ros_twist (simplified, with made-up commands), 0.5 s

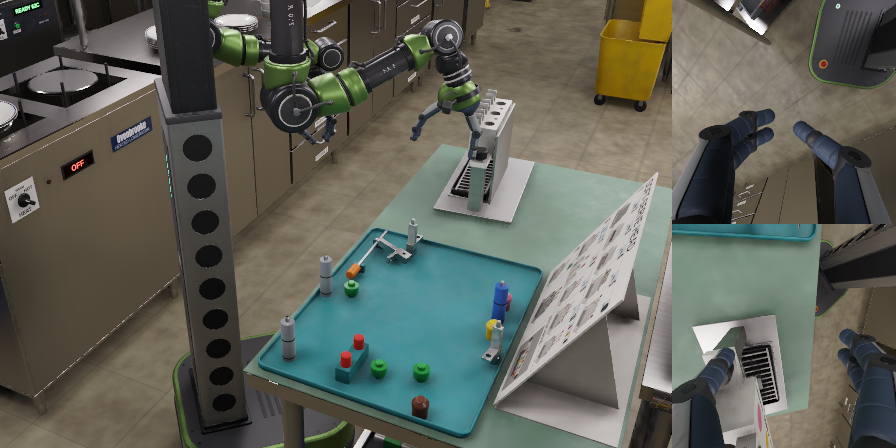R 410 -229 1072, -15 12 -98, -76 62 20, 116, tips 0 -65 146, 12 68 147, -12 68 147. L 249 227 911, 19 1 -98, -98 -4 -19, 20, tips 0 19 145, 12 -18 147, -12 -18 147. Base. Camera -266 -1610 1772, 25 82 -51, 96 -29 0

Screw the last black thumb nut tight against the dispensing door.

right_twist: {linear: {x: 0.002, y: 0.024, z: 0.001}, angular: {x: 0.00, y: 0.00, z: 0.00}}
right_gripper: {position: 0.120}
right_thumb: {thumb_x: 0.000, thumb_y: -0.008, thumb_z: -0.002}
right_index: {index_x: 0.000, index_y: 0.000, index_z: 0.000}
right_middle: {middle_x: 0.000, middle_y: 0.000, middle_z: 0.000}
left_twist: {linear: {x: -0.001, y: -0.001, z: 0.000}, angular: {x: 0.00, y: 0.00, z: 0.00}}
left_gripper: {position: 0.021}
left_thumb: {thumb_x: 0.000, thumb_y: 0.000, thumb_z: 0.000}
left_index: {index_x: 0.000, index_y: 0.000, index_z: 0.000}
left_middle: {middle_x: 0.000, middle_y: 0.000, middle_z: 0.000}
cmd_vel: {linear: {x: 0.000, y: 0.000}, angular: {z: 0.000}}
